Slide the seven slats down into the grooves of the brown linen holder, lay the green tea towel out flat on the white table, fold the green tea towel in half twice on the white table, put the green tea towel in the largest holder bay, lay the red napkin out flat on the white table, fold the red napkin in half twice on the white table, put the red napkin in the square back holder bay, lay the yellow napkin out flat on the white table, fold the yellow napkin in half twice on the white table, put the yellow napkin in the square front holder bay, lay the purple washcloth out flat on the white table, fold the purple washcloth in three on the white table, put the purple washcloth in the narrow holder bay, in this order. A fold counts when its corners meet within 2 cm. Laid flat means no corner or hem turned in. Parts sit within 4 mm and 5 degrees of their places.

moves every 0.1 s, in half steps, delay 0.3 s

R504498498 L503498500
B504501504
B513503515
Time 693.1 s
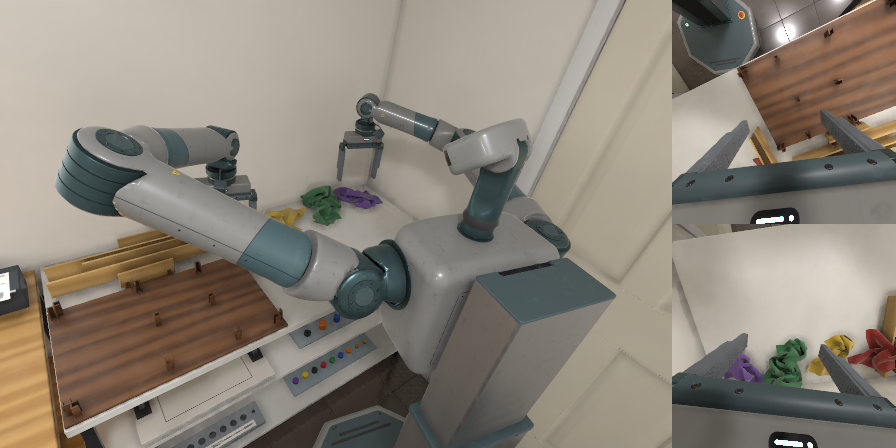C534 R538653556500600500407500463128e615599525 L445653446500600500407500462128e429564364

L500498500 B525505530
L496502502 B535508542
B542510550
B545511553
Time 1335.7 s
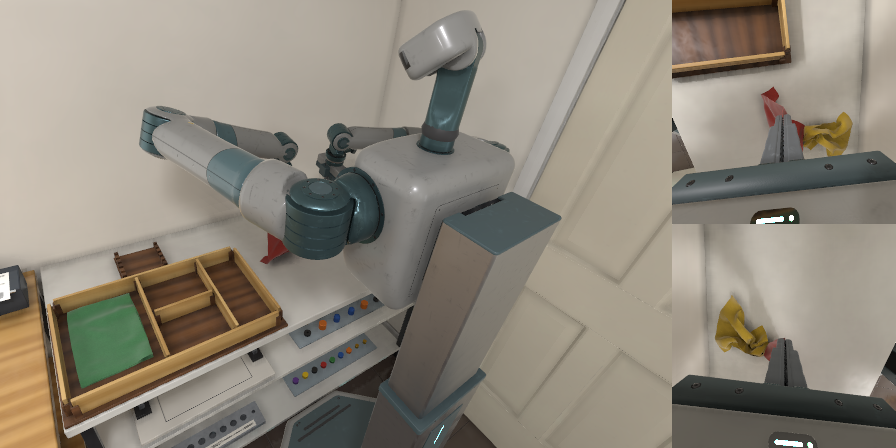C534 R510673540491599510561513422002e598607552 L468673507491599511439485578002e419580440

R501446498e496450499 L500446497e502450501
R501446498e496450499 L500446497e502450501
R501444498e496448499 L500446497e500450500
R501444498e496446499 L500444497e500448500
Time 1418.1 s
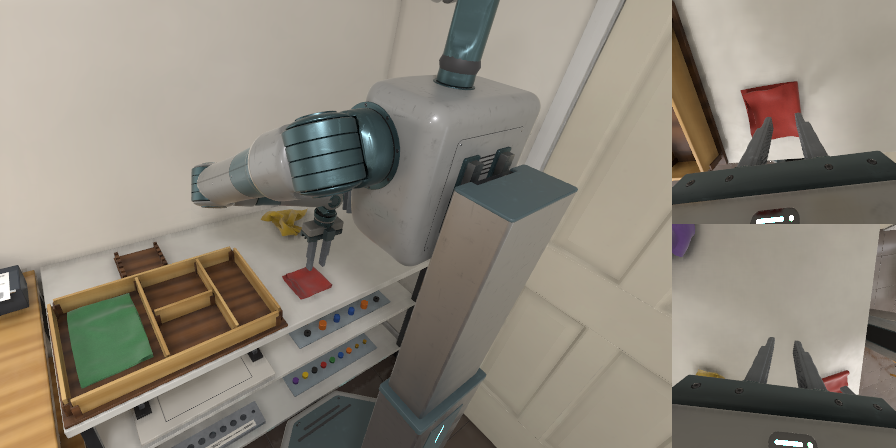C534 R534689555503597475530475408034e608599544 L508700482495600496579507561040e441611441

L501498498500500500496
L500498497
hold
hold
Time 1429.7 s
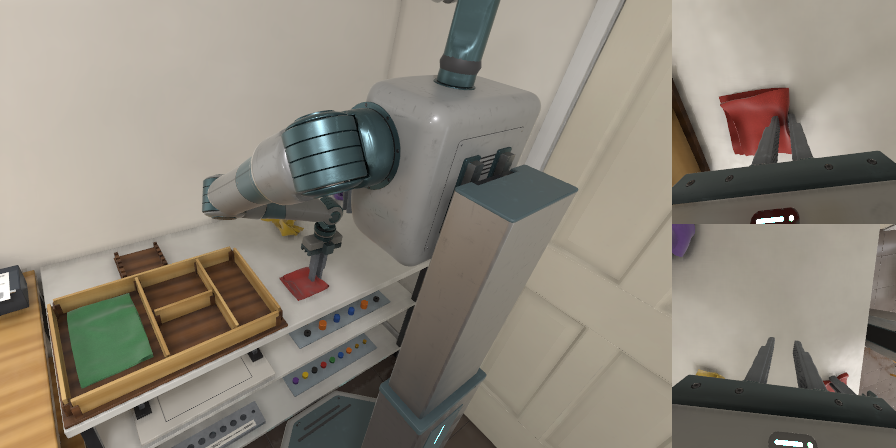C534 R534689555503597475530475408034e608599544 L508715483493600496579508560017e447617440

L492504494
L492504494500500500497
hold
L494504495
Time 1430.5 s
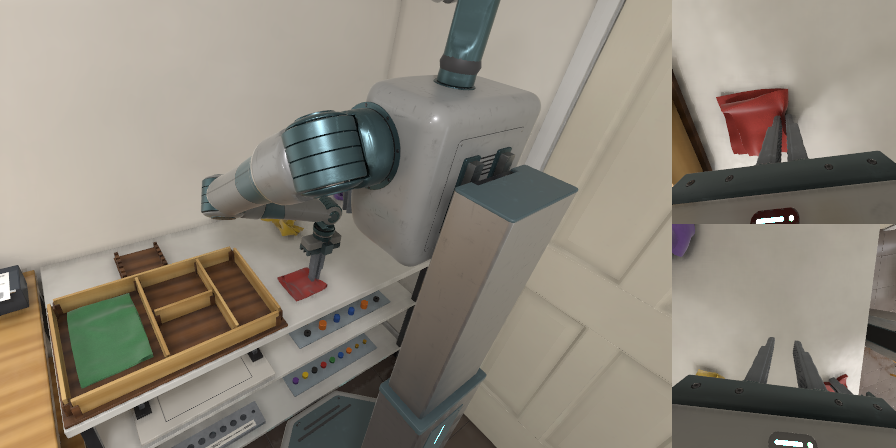C534 R534689555503597475530475408034e608599544 L507715483493600495579508561009e447617440

hold
hold
hold
hold
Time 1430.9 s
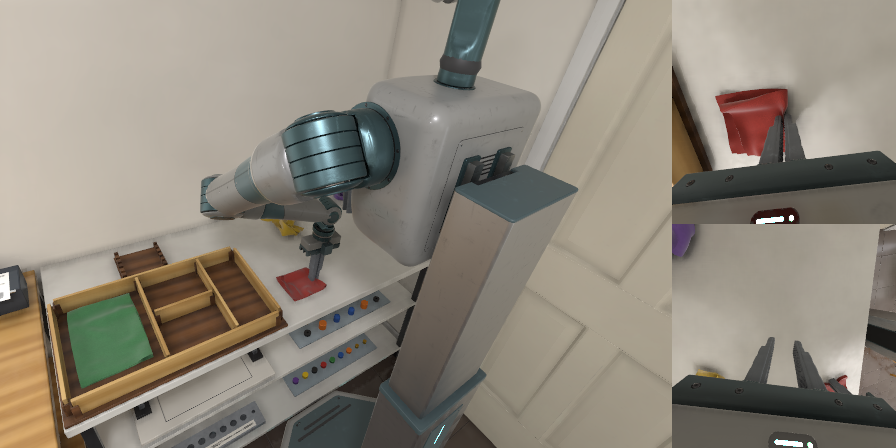C534 R534689555503597475530475408034e608599544 L506715482493600496579508561005e446617440

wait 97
L498500496498500503500
L496494495496500505500
L496486495494500505500
L496478495492500507500
L499472494494500508495
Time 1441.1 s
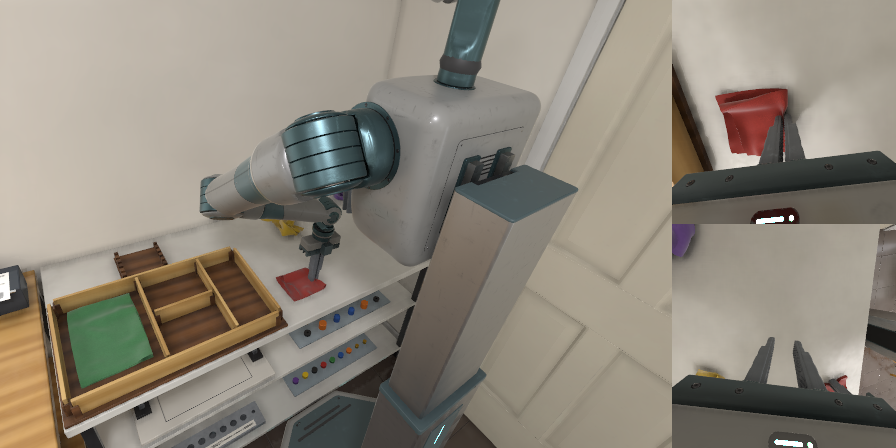C534 R534689555503597475530475408034e608599544 L506715482493600495579509561004e446617440

L498470493492500511500
L493466492490500513500
L487462490487500517500
L484460488484500521500
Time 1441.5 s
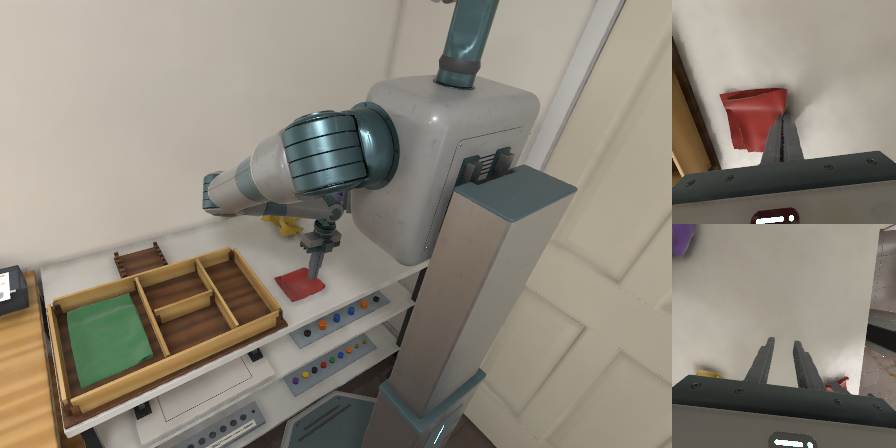C534 R534689555503597475530475408034e608599544 L505712482489599491578514561002e448616442

L484460488484500521500
L484464488485500519500
L487468490488500516500
L490480493492500511500
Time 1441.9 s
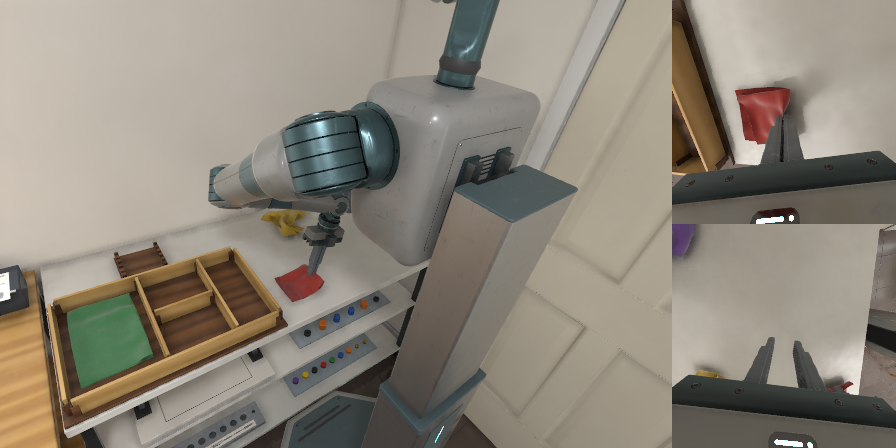C534 R534689555503597475530475408034e608599544 L504706480480597485577525559002e450613447

hold
hold
L500498497
hold
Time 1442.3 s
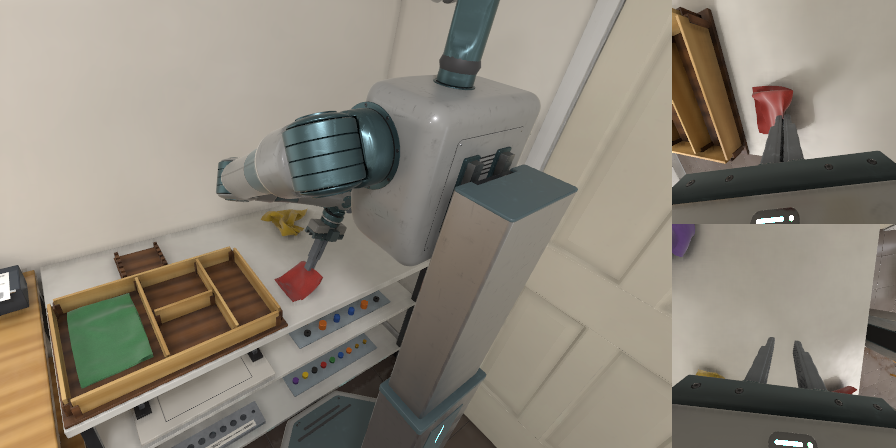C534 R534689555503597475530475408034e608599544 L502701479471593478574536557002e454610451

hold
L504506501502500497500
L511514506505502494500
L516522509509502492500
L519526512510502490500
L520528510511500488500
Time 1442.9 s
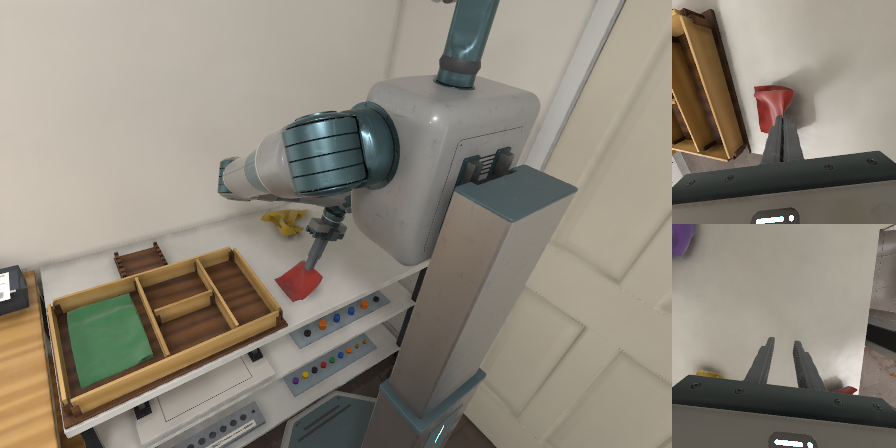C534 R534689555503597475530475408034e608599544 L502701479471593477574537557002e454610451

L520528510510500487500
L518528509508500489500
L517526508507500490500
L512526507506500492500
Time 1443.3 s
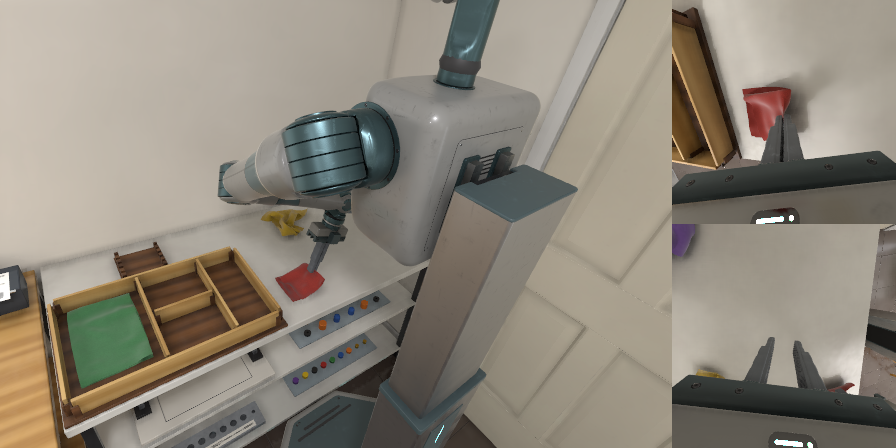C534 R534689555503597475530475408034e608599544 L505706481475595482576531558002e454612450

L511522506505500494514
L508518503505500494506
L504512501505500496514
L498504496
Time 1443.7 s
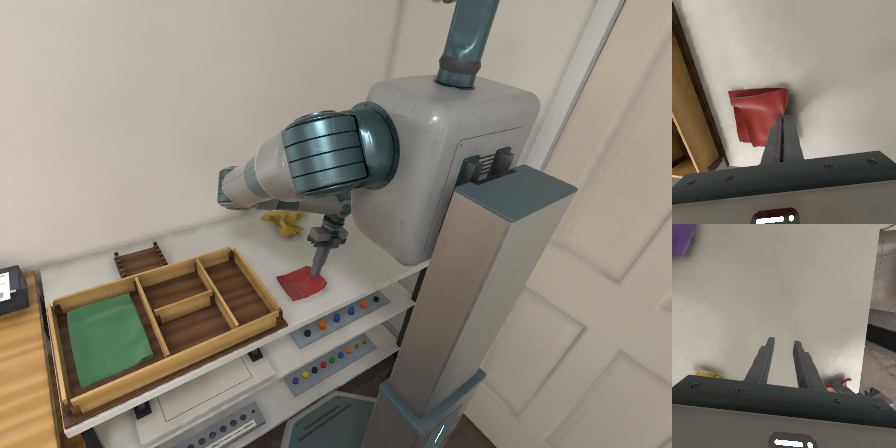C534 R534689555503597475530475408034e608599544 L507710483481597486577524559002e455615448

L496498492501500498512
L492494491
L490492490500500500510
L490490490
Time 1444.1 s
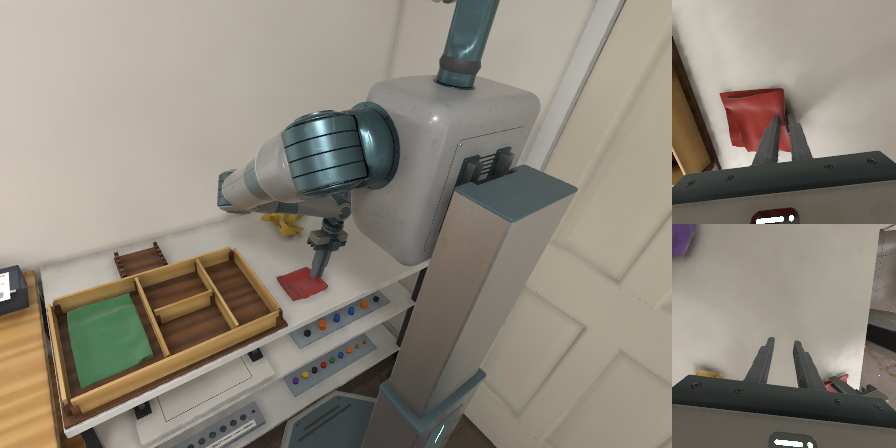C534 R534689555503597475530475408034e608599544 L508713484483598488578521559016e455616447

L490490490500500500507
L492492491
L493494492
L495496494
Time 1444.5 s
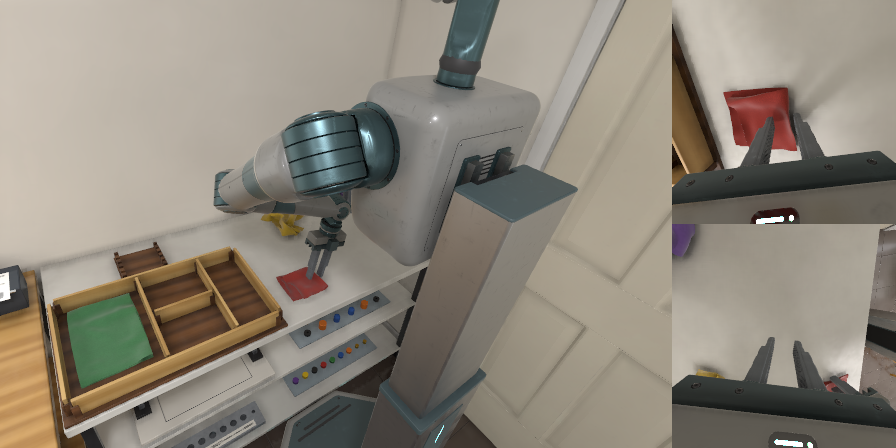C534 R534689555503597475530475408034e608599544 L507712483483598488578520559035e453616446

hold
hold
hold
L506498492
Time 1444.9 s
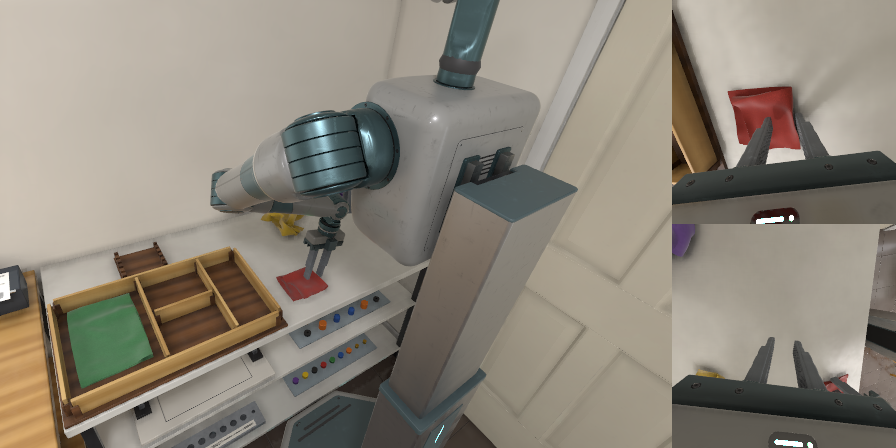C534 R534689555503597475530475408034e608599544 L506711482484598488578520559042e451615445

L513496487
L519496482e506500505
L521496479
L523496477
L524496475
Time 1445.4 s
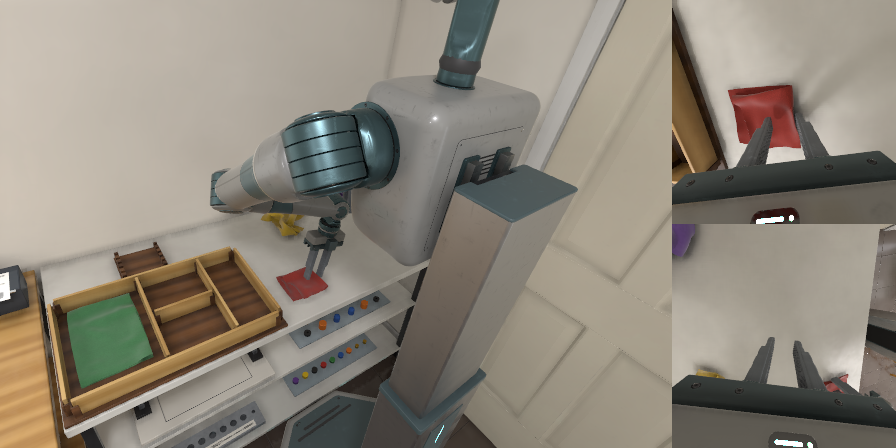C534 R534689555503597475530475408034e608599544 L506711481484598488578520559042e451615445

L517496478
L509496479
L499496482
L491496483
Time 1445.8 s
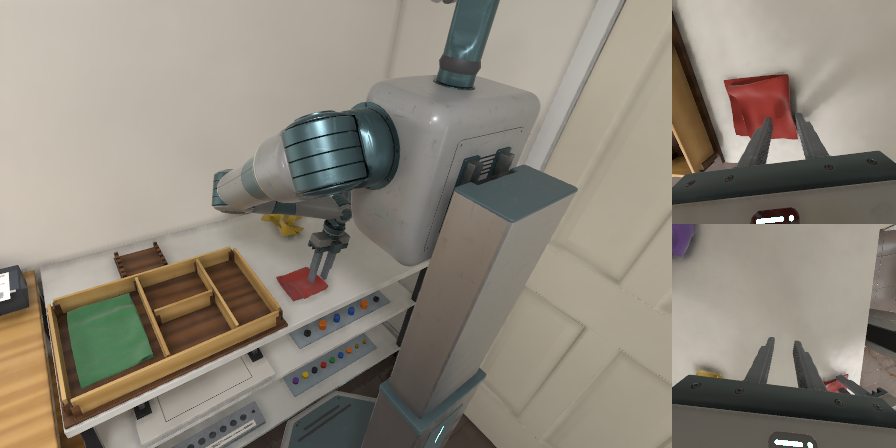C534 R534689555503597474530475408034e608599544 L510711478484598488578520559042e452616445

L485498486
L483498487
L485500486
L487502487
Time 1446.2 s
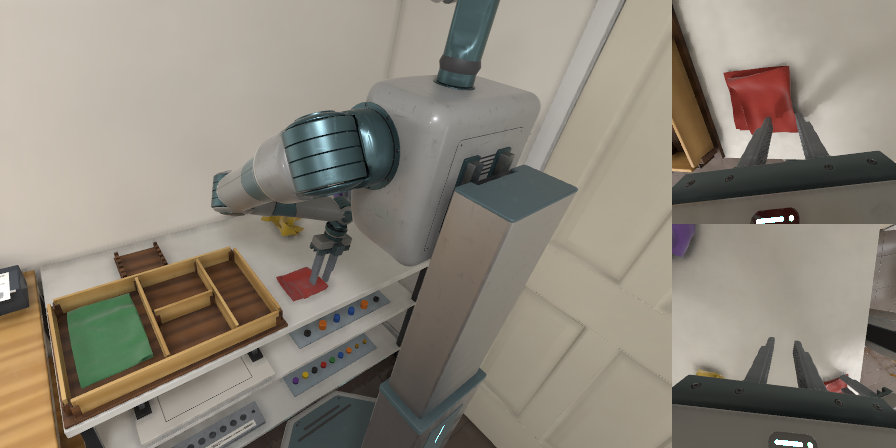C534 R534689555503597475530475408034e608599544 L511710475484598488578520559042e452617445

L488504489
L488504489
L490504490
L492504491
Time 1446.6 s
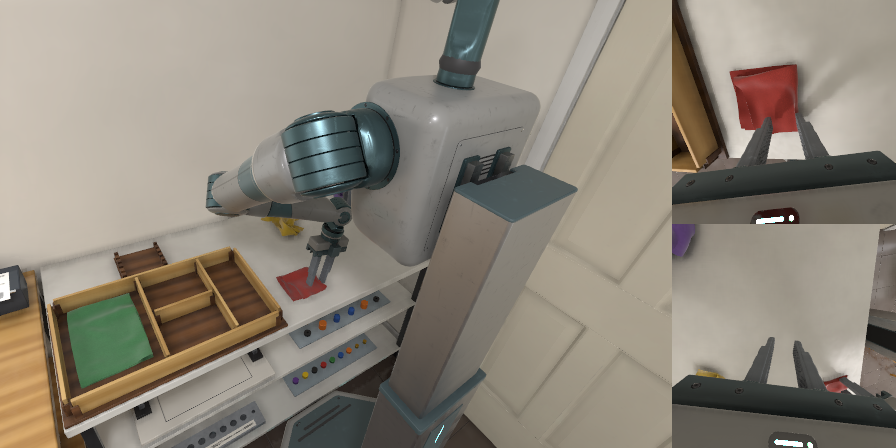C534 R534689555503597475530475408034e608599544 L508710473484598488578520559042e449616443

L493504492
L493504492
hold
hold
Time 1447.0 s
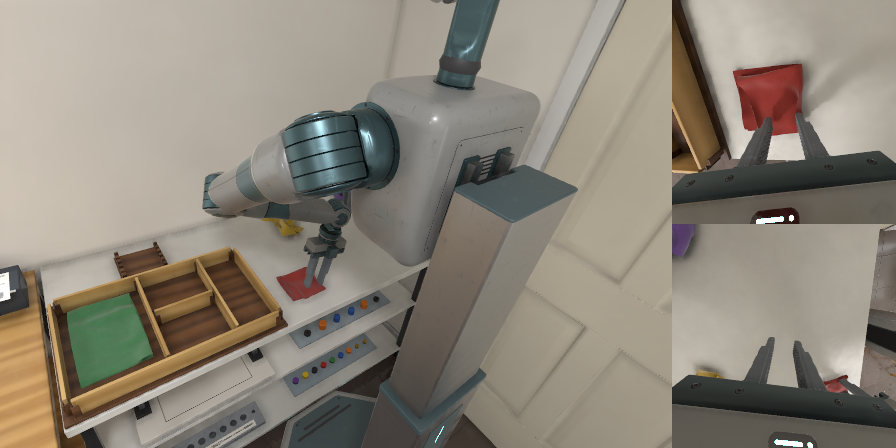C534 R534689555503597475530475408034e608599544 L507711472484598488578520559042e448616442

hold
L500498497
hold
hold
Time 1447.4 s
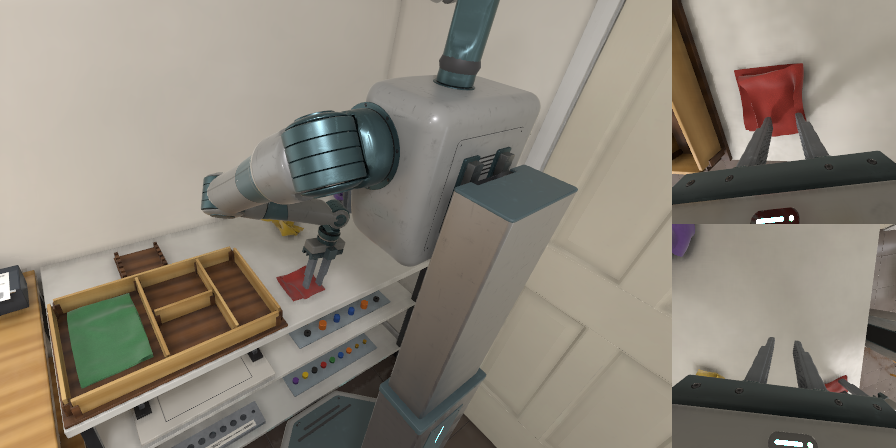C534 R534689555503597475530475408034e608599544 L506712471484598488578520559042e447617441

L500494497
L500490497501500498500
L501486498
L501484498502500497500
L501482498
L500480497502498497500
L498480493504498495500
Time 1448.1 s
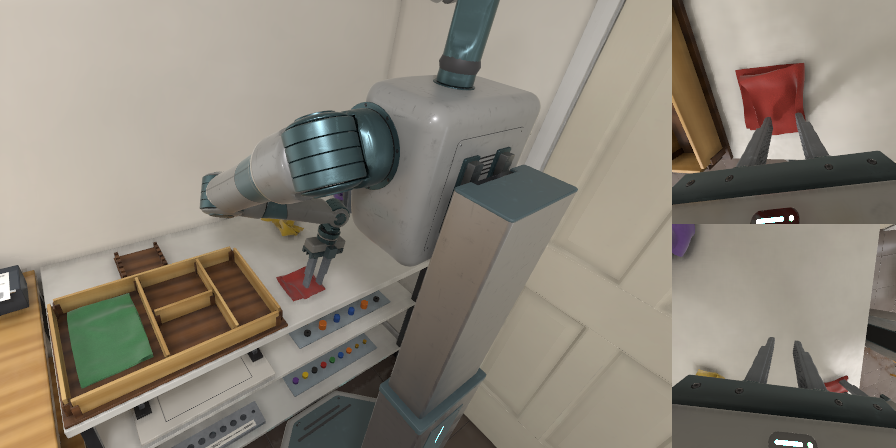C534 R534689555503597475530475408034e608599544 L506710471484598489578519559042e446616441

L490482490505500494500
L480488480507500490500
L468494473510500487500
L463496466511500486500
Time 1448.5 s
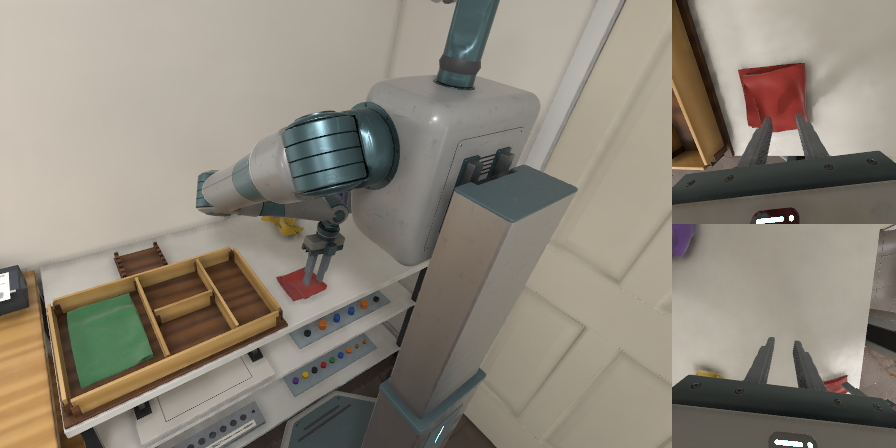C534 R534689555503597474530475408034e608599544 L506708471486598490578517560042e444615440

L458496463512500484500
L459496461512500484500
L461498462511500483500
L467498467509500484500
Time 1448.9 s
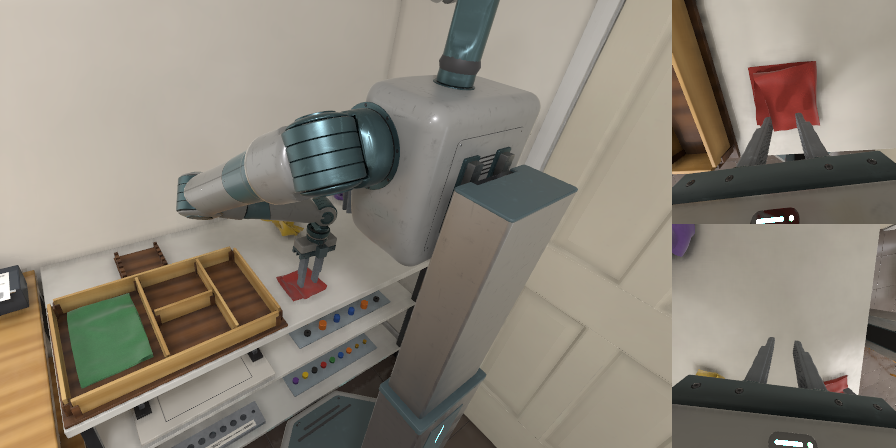C534 R534689555503597474530475408034e608599544 L501706467493600496579508561042e436614433

L472498474508500489500
L481498483
L490498490502500497500
hold
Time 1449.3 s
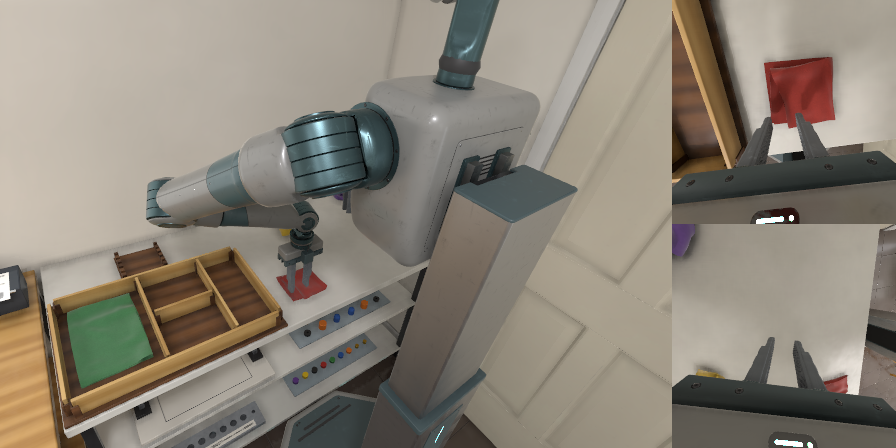C534 R534689555503597475530475408034e608599544 L495706461503600502579497561042e425612420

hold
hold
hold
L501506498501500498503
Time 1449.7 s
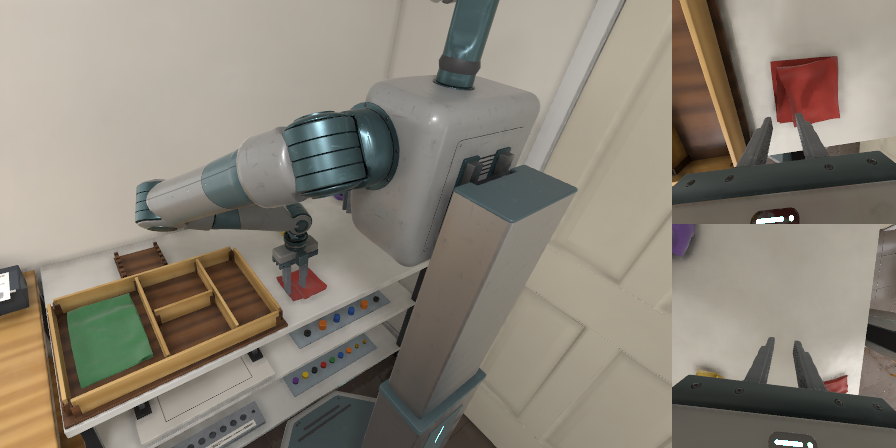C534 R534689555503597475530475408034e608599544 L493706460505600504579494561042e422611415

L503512500
L504520501501500498495
L504522501503500500500
L504522501
L503518500
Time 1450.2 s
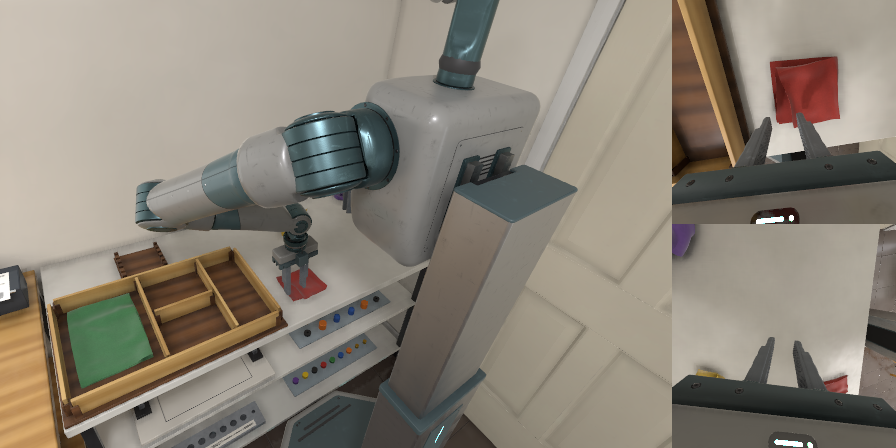C534 R534689555503597475530475408034e608599544 L493707460505600504579494561045e422611415

L502516501
L500512500
L500512497
L500512497
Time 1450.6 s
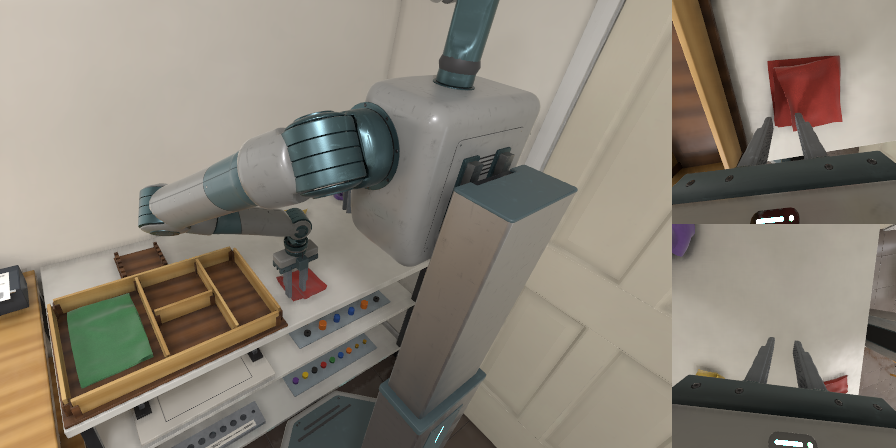C534 R534689555503597475530475408034e608599544 L494711460505600505579493561040e423613415

L500512497
L501512498
L501510498
L501508498500500500497
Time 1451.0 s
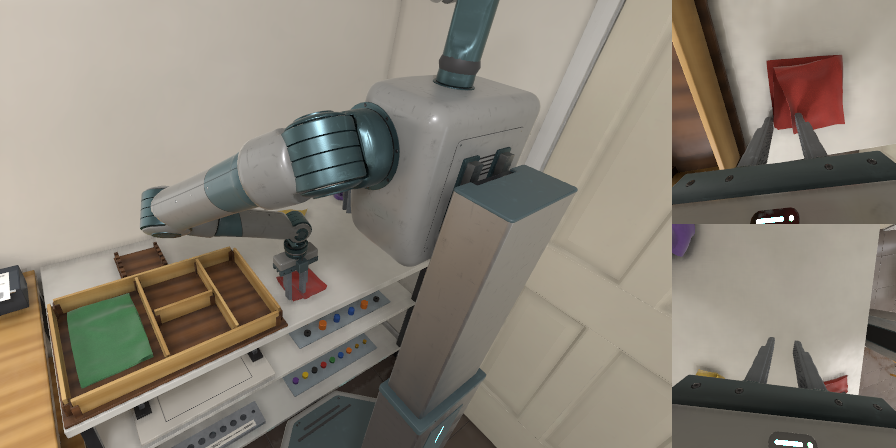C534 R534689555503597475530475408034e608599544 L494713460505600505579493561040e424614414

L500504497500500500496
L498502496
L496502495501500498497
L495502494
